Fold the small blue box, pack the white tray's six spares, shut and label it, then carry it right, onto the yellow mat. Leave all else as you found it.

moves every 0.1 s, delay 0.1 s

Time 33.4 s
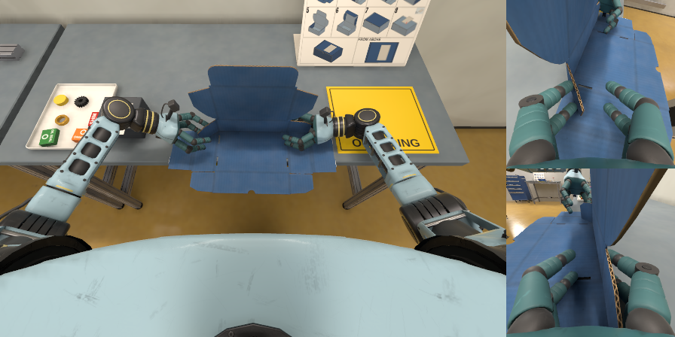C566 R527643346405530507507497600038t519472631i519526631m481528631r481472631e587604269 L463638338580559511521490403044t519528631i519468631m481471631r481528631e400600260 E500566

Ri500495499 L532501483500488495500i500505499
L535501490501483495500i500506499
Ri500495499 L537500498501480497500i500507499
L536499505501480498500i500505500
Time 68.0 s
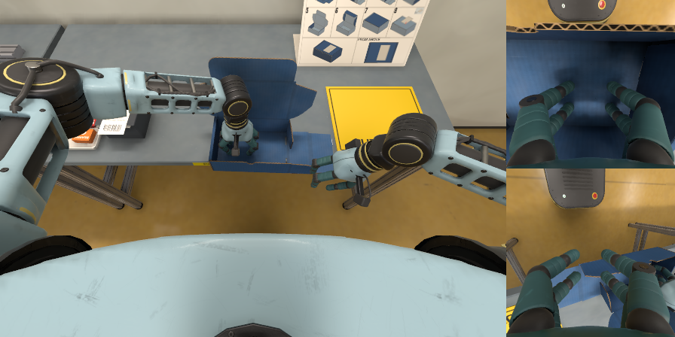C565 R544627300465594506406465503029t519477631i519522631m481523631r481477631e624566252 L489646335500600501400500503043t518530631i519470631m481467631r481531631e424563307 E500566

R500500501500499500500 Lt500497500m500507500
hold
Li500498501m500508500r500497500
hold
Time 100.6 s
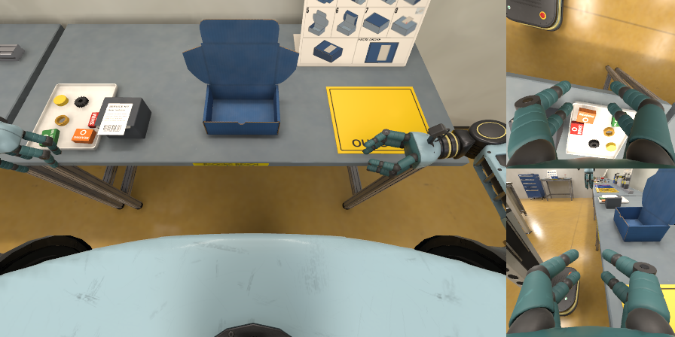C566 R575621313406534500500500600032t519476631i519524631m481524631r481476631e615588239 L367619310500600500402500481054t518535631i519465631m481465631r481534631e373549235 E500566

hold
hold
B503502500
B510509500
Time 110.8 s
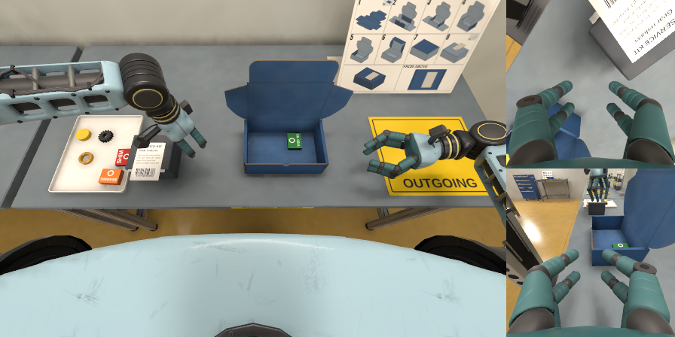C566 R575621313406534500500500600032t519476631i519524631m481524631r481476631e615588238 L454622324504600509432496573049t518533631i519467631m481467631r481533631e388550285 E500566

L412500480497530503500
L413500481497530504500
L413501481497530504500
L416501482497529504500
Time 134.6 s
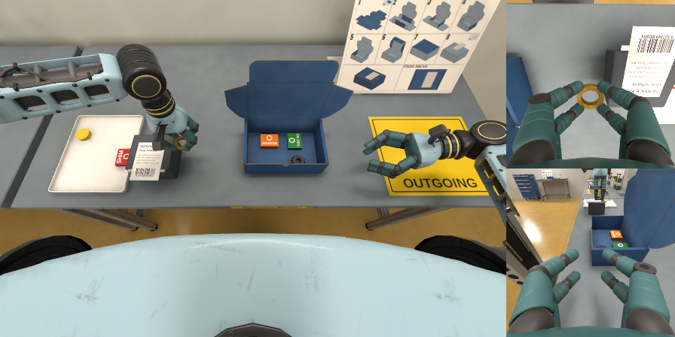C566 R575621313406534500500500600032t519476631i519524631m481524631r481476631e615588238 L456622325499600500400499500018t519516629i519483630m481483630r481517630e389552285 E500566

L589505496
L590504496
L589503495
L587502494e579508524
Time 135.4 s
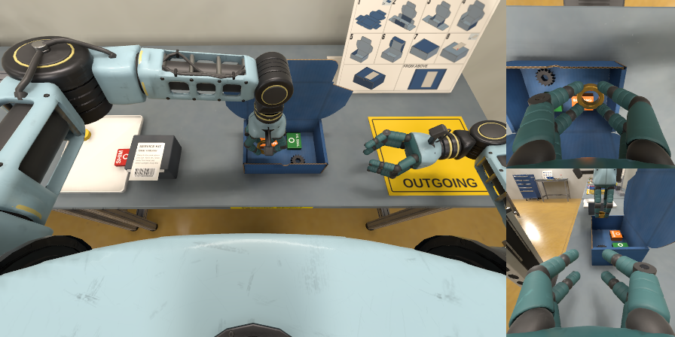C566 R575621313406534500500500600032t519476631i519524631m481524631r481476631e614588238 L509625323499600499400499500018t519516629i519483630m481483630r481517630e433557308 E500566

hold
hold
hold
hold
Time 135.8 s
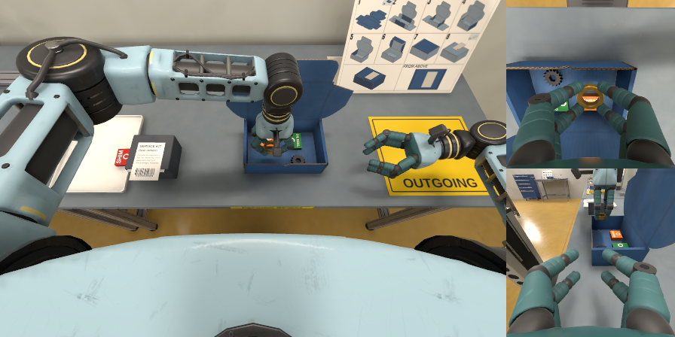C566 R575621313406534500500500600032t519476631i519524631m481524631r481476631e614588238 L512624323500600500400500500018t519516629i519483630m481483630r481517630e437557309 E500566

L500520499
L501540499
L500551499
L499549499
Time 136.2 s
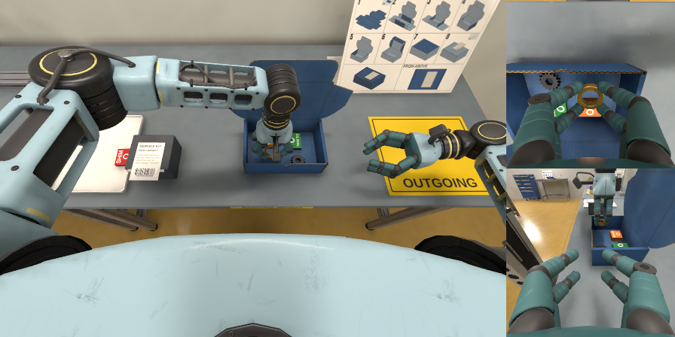C566 R575621313406534500500500600032t519476631i519524631m481524631r481476631e614588238 L512632323500600500400500500018t519516629i519483630m481483630r481517630e438560308 E500566

L499538499
L499526499t500494498i500512496m500513495r500487495
L499514499t500498500i500504499m500504499r500496499
Lt500501500i500499500m500499500r500501500
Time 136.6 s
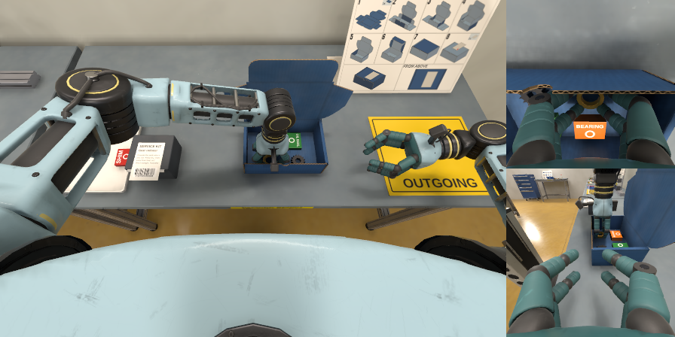C566 R575621313406534500500500600032t519476631i519524631m481524631r481476631e614588238 L512645323500600500400500500018t519517630i519482630m481483630r481517630e440567306 E500566

Lt500503500i500497500m500497500r500503500
Lt500505500i500495500m500495500r500504500
hold
Lt500502500i500498500
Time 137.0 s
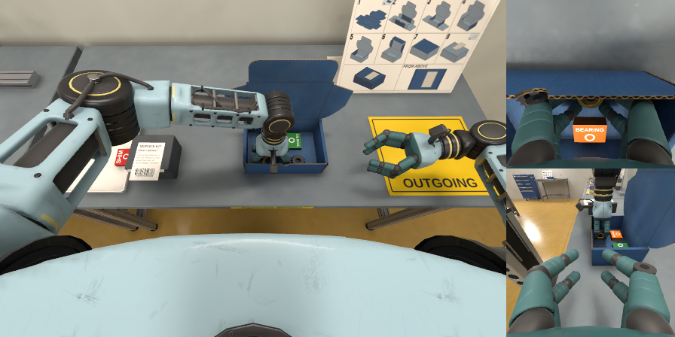C566 R575621313406534500500500600032t519476631i519524631m481524631r481476631e614588238 L512646323500600500400500500027t519521630i519478630m481478630r481521631e440568306 E500566

Lt500502500i500498500m500498500r500503500
L499495499t500507501i500494501m500494501r500508501
L499471499t500518501i500483501m500483501r500518501e496484504
L496446501i500484501e491471507
L480437512500499500500
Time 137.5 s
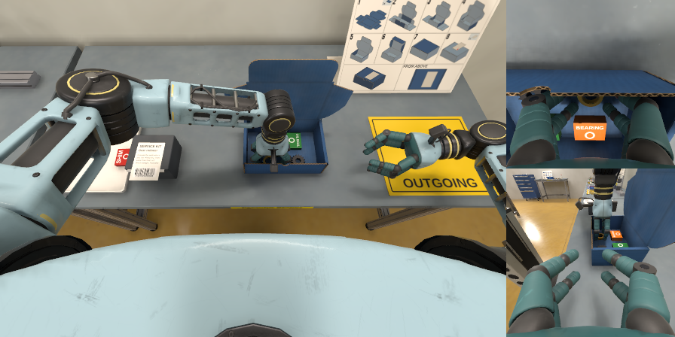C566 R575621313406534500500500600032t519476631i519524631m481524631r481476631e614588238 L512643323500600500400500500043t519530631i519471631m481471631r481529631e440567307 E500566

L460444521500497500500
L438463519500487500500
L423479510499475500500
L415490501499467501500i500499500m500499500e427490477
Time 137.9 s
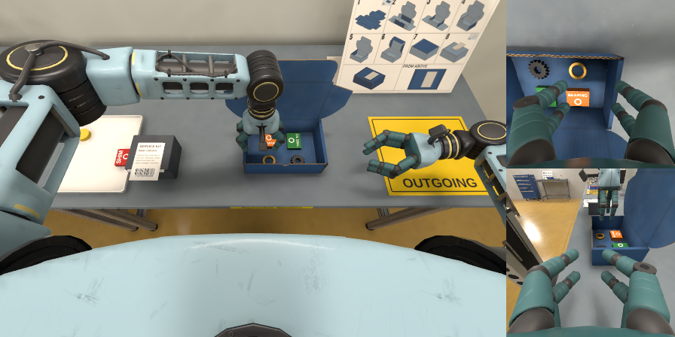C566 R574621313406534500500500600032t519476631i519524631m481524631r481476631e614588238 L501625328501600501400501496064t519540631i519460631m481460631r481540632e428557308 E500566

L412494497499463501500e428492469
L412496496499462501500e431491462
L412497496499461501500
L411498496499461501500
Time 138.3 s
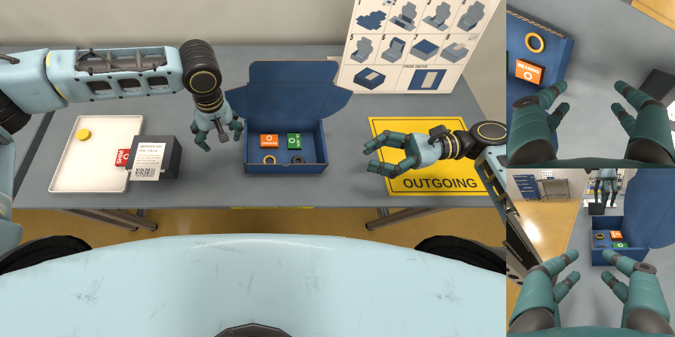C566 R575621312406534500500500600032t519476631i519524631m481524631r481476631e615588238 L474622328501600501410501457065t519540631i519459631m481460631r481540632e404554298 E500566

L411498496499461501500
L411499496499461501500
L411499495499461501500
L412500496500462501500
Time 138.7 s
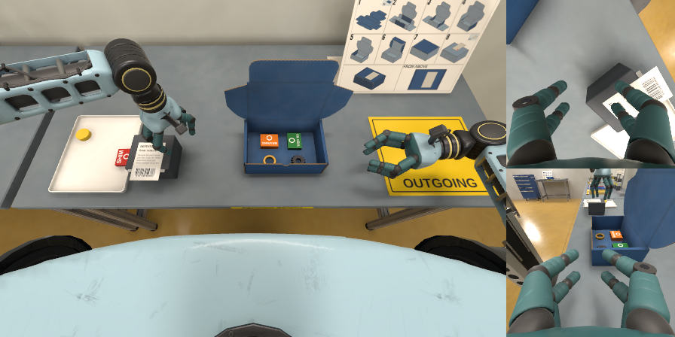C566 R575621313406534500500500600032t519476631i519524631m481524631r481476631e615588238 L444622328501600500437501422065t519540631i519459631m481459631r481540632e385553280 E500566

L415500496500463501500
L422501496500466501500
L431502496500470501500
L443503497500475501500
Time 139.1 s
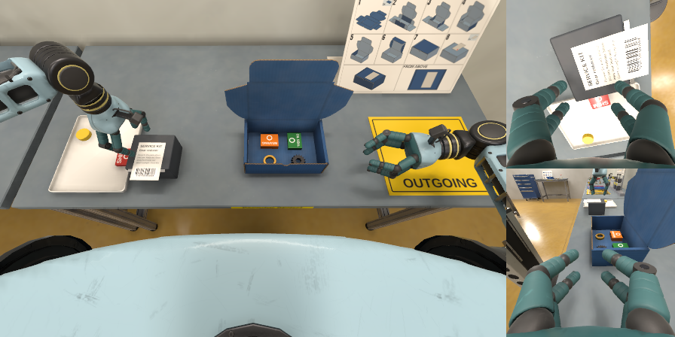C566 R575621313406534500500500600032t519476631i519524631m481524631r481476631e615588239 L416622327501600500475500403065t519540631i519459631m481459631r481540632e376552263 E500566

L455504497500480501500
L468504497500486501500
L479503498500491501500
L489502499500495501500
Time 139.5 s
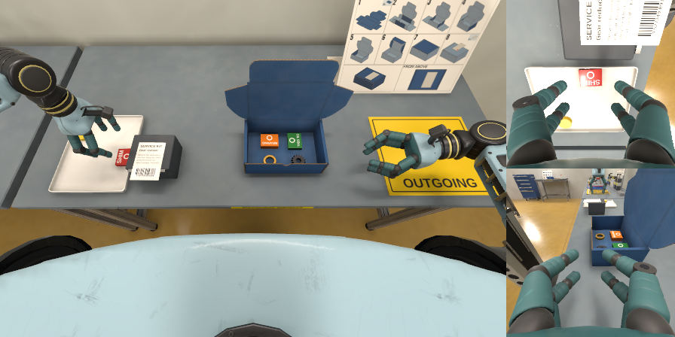C566 R575621313406534500500500600032t519476631i519524631m481524631r481476631e615588239 L400623326500600500501500400065t519540631i519459631m481459631r481540632e374551256 E500566

hold
hold
hold
hold
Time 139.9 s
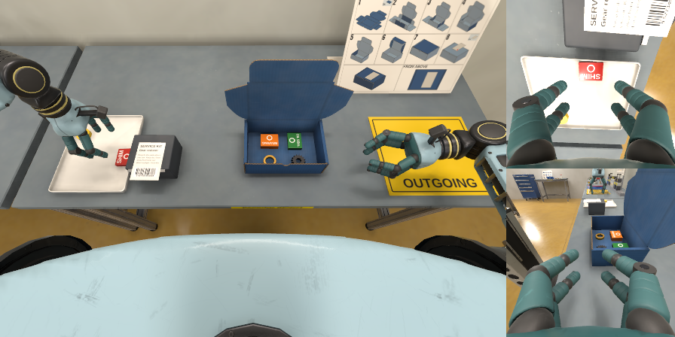C566 R575621313406534500500500600032t519476631i519524631m481524631r481476631e615588239 L397624326500600500505500400065t519540631i519459631m481459631r481540632e374551255 E500566

L500519499500502500500
L500538500500504500500
L500551500500504500500e504508515
L500552500500503500500e505509516
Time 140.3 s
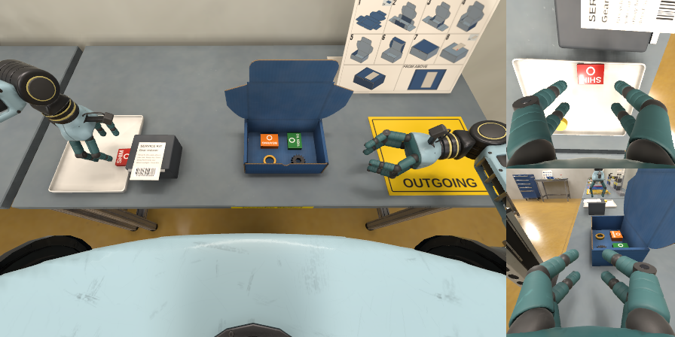C566 R575621313406534500500500600032t519476631i519524631m481524631r481476631e615588239 L397631326500600500503500400065t519540631i519459631m481459631r481540632e374552257 E500566

L500542499501502500500e505508515
L500530498t499494500i500505500m500505500r500495500
L500516499t499498500i500502500m500502500r500499500
L500508499t500494500i500509499m500509499r500491499
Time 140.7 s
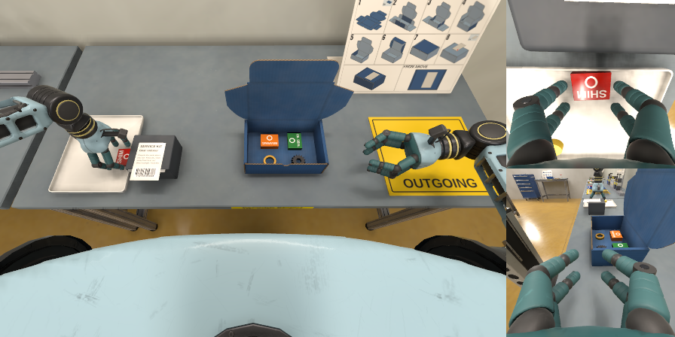C566 R575621313406534500500500600032t519476631i519524631m481524631r481476631e615588238 L397645326500600500500500400060t519538631i519461631m481461631r481538632e376555261 E500566

Lt500495500i500505500m500505500r500496500
Lt500495500i500505500m500505500r500495500
Lt500499500m500502500r500498500
Lt500494499i500511498m500509498r500490498
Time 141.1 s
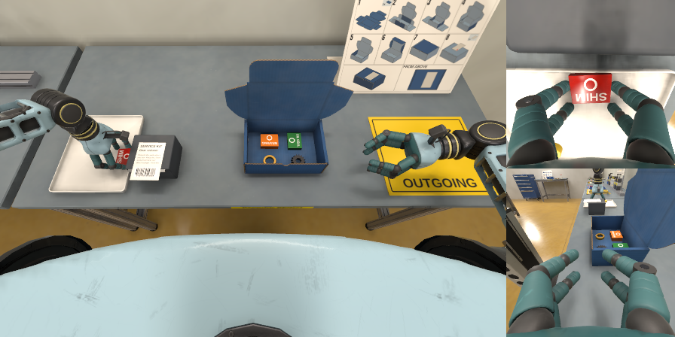C566 R575621313406534500500500600032t519476631i519524631m481524631r481476631e615588239 L397646326500600500500500400053t518534631i519465631m481467631r481534631e376555262 E500566

Lt500489498i500519496m500516496r500483496
L500495499t500486497i500522495m500518495r500481495
L500472499m500513497r500487497
L500445499t500484497i500523495m500509498r500491498
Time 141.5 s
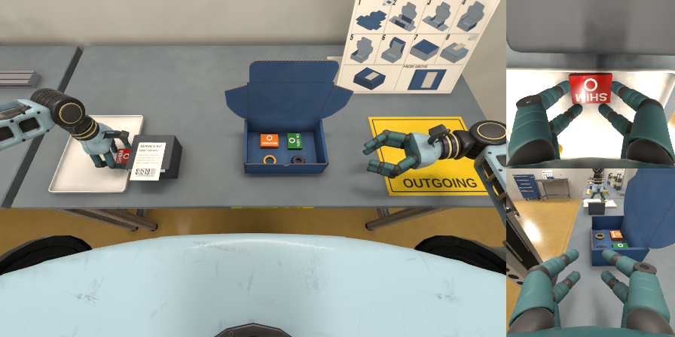C566 R575621313406534500500500600032t519476631i519524631m481524631r481476631e615588238 L397645326500600500500500400050t518533631i519467631m481483627r481517628e376555262 E500566

L502429499500502500500t500487498i500520496m500501500r500499500
L508429499500505500500t500490499i500516498m500495502r500505502
L531453500500511501500t500492499i500512498m500491503r500509503
L556481502500518502500t500494500i500510499m500491503r500510503
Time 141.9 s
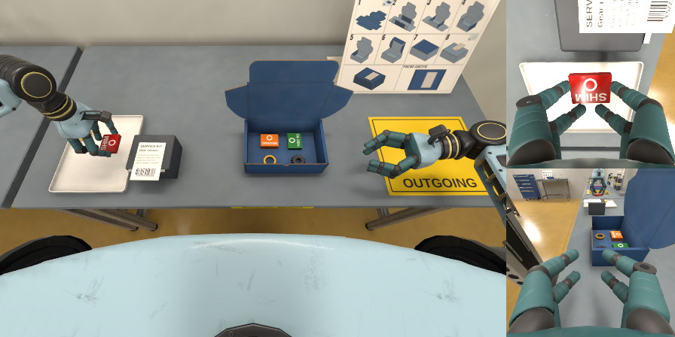C566 R575621313406534500500500600032t519476631i519524631m481524631r481476631e615588239 L399624326500600501497501400051t518533631i519466631m481484628r481516628e374551256 E500566

L575498504501523502500t500495500i500509499m500492502r500508502e511501538
L582501504502526502500i500508499
L584500503502528502500t500492499i500512498m500499500r500499500
L584499502502528502500t500489498i500517497m500507498r500493498
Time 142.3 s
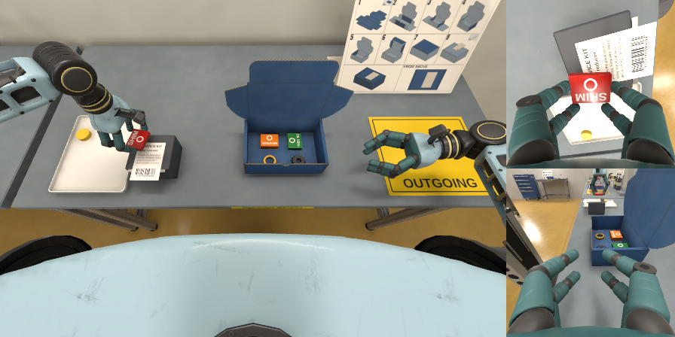C566 R575621313406534500500501600032t519476631i519524631m481524631r481476631e615588238 L422622328497600503471502404052t518534631i519466631m481476630r481524630e377551265 E500566

L585500502502528501500t500486497i500522495m500511497r500489497
L585501502502528501500i500521496e541506555
L585503502502528501500t500490499i500517497m500501500r500499500e548504554
L585504502503528501500t500493499i500514498m500495502r500506502
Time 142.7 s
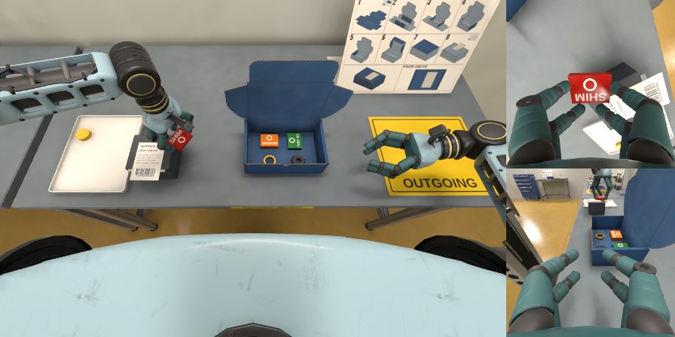C566 R575621313406534500500500600032t519476631i519524631m481524631r481476631e615588238 L451622329496600506442502419050t518532631i519466631m481485628r481515628e387553284 E500566

L584504503503528501500t500494499i500511498m500492502r500509502
L584504503503528501500t500495500i500509499m500492502r500508502
L584503503502528501500t500496500i500508499m500493501r500507501e571505535
L584502504503528501500t500494499i500510499m500497500r500502500e573503528
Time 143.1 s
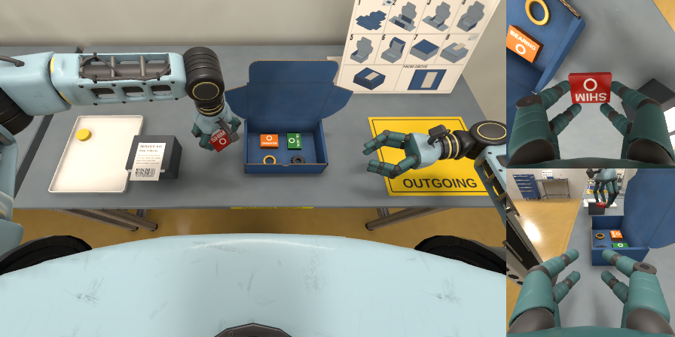C566 R575621313406534500500500600032t519476631i519524631m481524631r481476631e615588238 L479624331496599510419502442052t518534631i519466631m481477630r481523630e407555300 E500566

L584501505503528501500t500490499i500515498m500504499r500496499e577502521
L584501506503528501500t500486497i500521496m500511497r500489497e578503513
L584501506503528501500t500484497i500524494m500514496r500486496e580504505
L581501506503528501500t500487497i500521495m500507498r500492498e578504497
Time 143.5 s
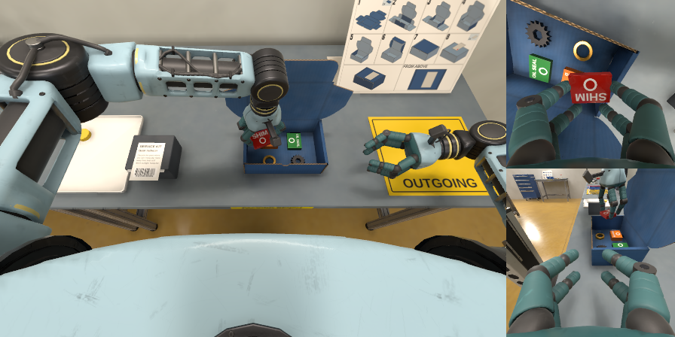C566 R575621313406534500500500600032t519476631i519524631m481524631r481476631e614588238 L508624333497599513404500471050t518533631i519466631m481482628r481518629e432556308 E500566

L569500505503524500500t500490499i500517497m500498501r500502501
L553499503503518500500t500493499i500513498m500492503r500508503
L531499502502511499500t500494500i500511499m500490503r500510503
Lt500495500i500509499m500492502r500509502
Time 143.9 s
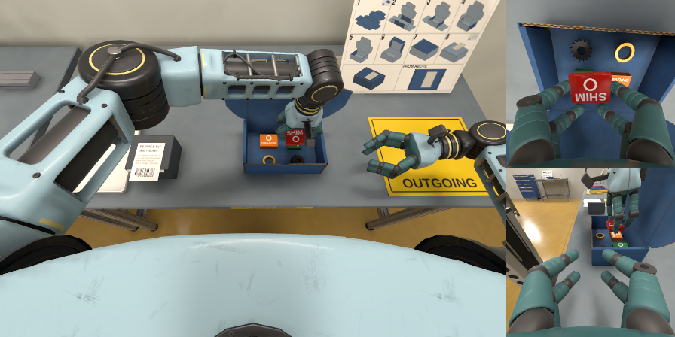C566 R574621313406534500500500600032t519476631i519524631m481524631r481476631e614588238 L530625334499599515400499497051t518533631i519466631m481482629r481518629e456557307 E500566

L503499501t500496499i500508499m500493501r500507501
Li500507499
Lt500493499i500512499m500501500r500499500
Lt500489498i500517497m500508498r500492498
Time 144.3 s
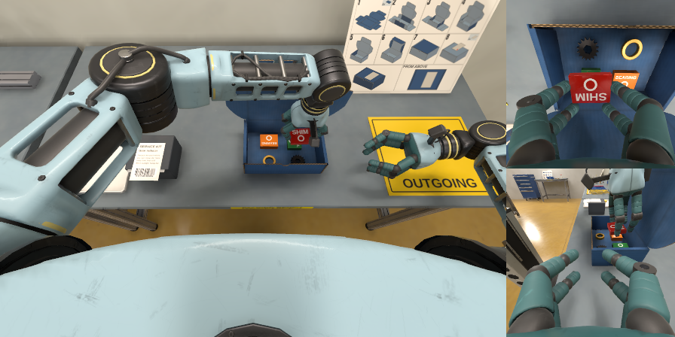C566 R574621313406534500500500600032t519476631i519524631m481524631r481476631e614588238 L532625335500599516400500500052t518534631i519466631m481474630r481526630e459558306 E500566

Lt500484497i500524494m500515496r500485496
hold
L497499499t500488498i500520496m500504499r500496499
Lt500491499i500515497m500495501r500505501
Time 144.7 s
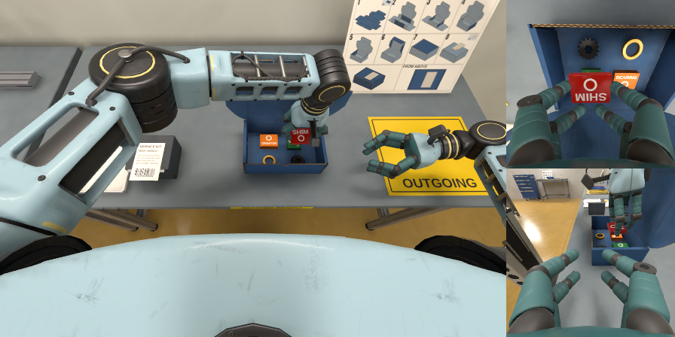C566 R574621313406534500500500600032t519476631i519524631m481524631r481476631e614588238 L532625335500599516400500500050t518533631i519466631m481487627r481513627e459558306 E500566

Lt500493499i500512498m500491502r500509502
Lt500494499i500510498m500490502r500510502
Lt500495500i500508499m500492502r500508502
Li500509499
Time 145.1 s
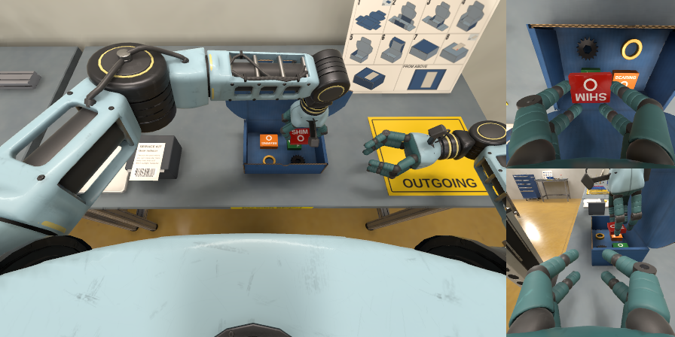C566 R575621313406534500500500600032t519476631i519524631m481524631r481476631e614588238 L532625335500599516400500500051t518533631i519466631m481479629r481522629e459558306 E500566

Lt500492499i500514498m500502500r500498500
L499508504t500487497i500521495m500510497r500490497
L498523512t500485497i500524494m500513496r500487496
L498536515t500487498i500521496m500508498r500492498
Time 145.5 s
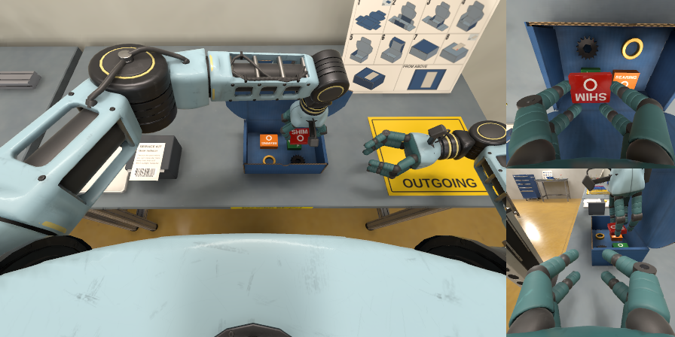C566 R575621313406534500500500600032t519476631i519524631m481524631r481476631e614588238 L532626336500599516400500500050t518533631i519466631m481481629r481519629e459558306 E500566

L498540510t500490499i500517497m500498501r500502501
L498535504t500492499i500513498m500492502r500508502
L499525500t500494499i500511498m500491502r500510502
L498516499t500497500i500505500m500498501r500502501
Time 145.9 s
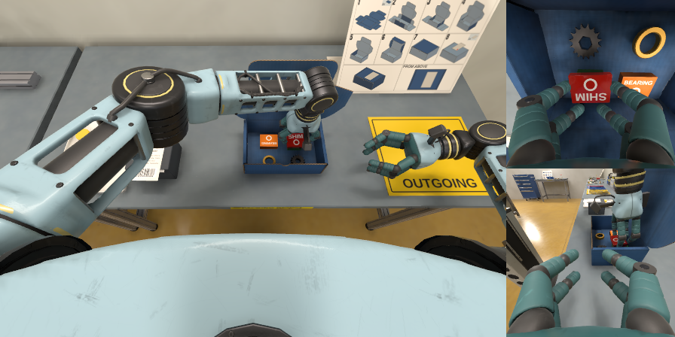C566 R574621312406534500500500600032t519476631i519524631m481524631r481476631e614588238 L532639339500599516400500500051t518533631i519466631m481482629r481519629e462564303 E500566

Lt500499500i500501500m500505499r500494499
Lt500502500i500498500m500504499r500495499
L499500499t500504500i500496500m500500499r500500499
Lt500510500i500490500m500485501r500516501
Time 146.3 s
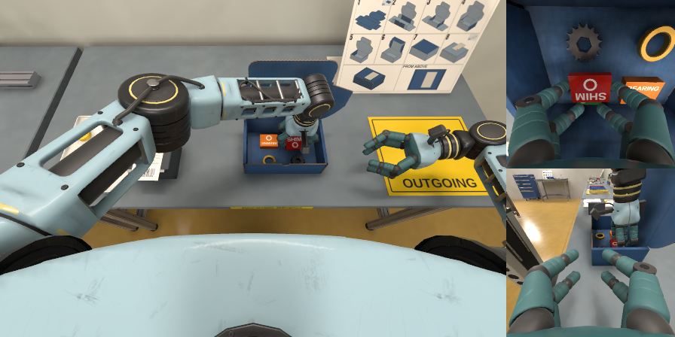C566 R574621313406534500500500600032t519476631i519524631m481524631r481476631e614588238 L532642340500599516400500500055t518535631i519464631m481483628r481517629e463567303 E500566

Lt500510500i500490500m500478502r500522502
Lt500504500i500496500m500480502r500520502
Li500501499
Lt500498500m500494501r500506501
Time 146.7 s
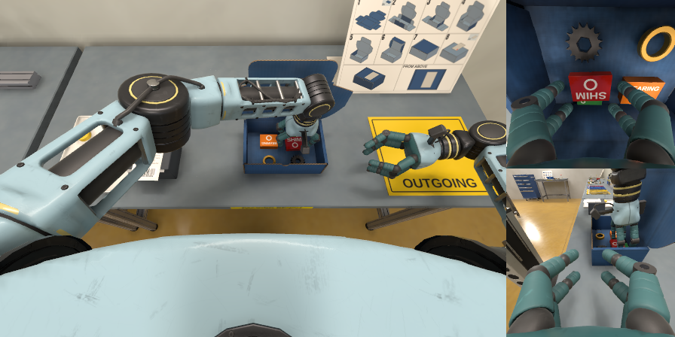C566 R574621313406534500500500600032t519476631i519524631m481524631r481476631e614588238 L532642340500599516400500500072t518544631i519456632m481463630r481537631e463567303 E500566

Lm500497501
L498485496t500489500i500510500m500511500r500488500
L495461492t500488500i500512500m500512500r500488500e486477510
L483447482t500489500i500512501r500490500
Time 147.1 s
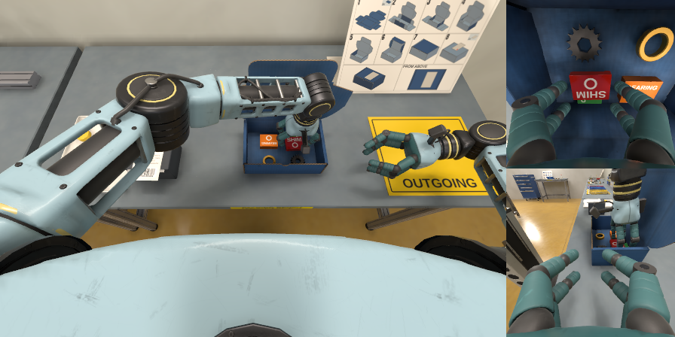C566 R574621313406534500500500600032t519476631i519524631m481524631r481476631e614588238 L532640339500599516400500500058t518537631i519462631m481464631r481535631e463566303 E500566

L466451469500499500500t500497499i500507499m500505499r500495499
L446465466499494500500t500497500i500504500m500502500r500498500
L429480475498487500500t500495499i500506499m500507499r500493499
L419490487497481500500t500499500i500501500m500501500r500499500e424492499
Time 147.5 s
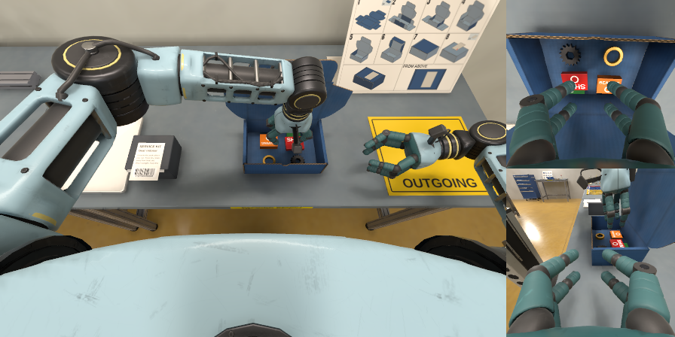C566 R574621313406534500500500600032t519476631i519524631m481524631r481476631e614588238 L520624331501599517400501496042t518529631i519472631m481471631r481528631e448557308 E500566

L414496494497479499500t500500501r500501500e425493492
L413498497497478499500t500501500e424494484
L413498498497478499500e427493477
L413498500497477499500
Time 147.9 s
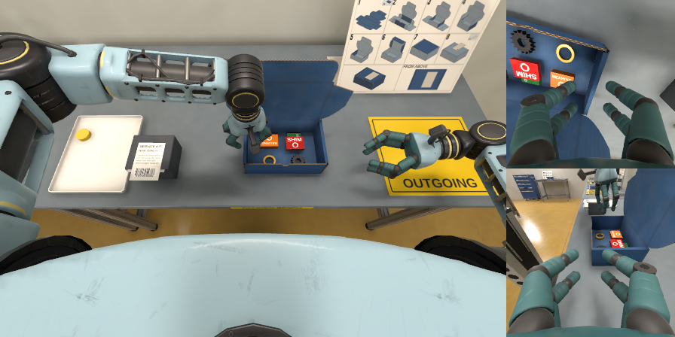C566 R575621313406534500500500600032t519476631i519524631m481524631r481476631e614588238 L492623329499599515404503473039t518528631i519473631m481473631r481528631e422554306 E500566

L413497504497477499500
L413497508497477499500
L414497512497477499500
L414498513497477499500
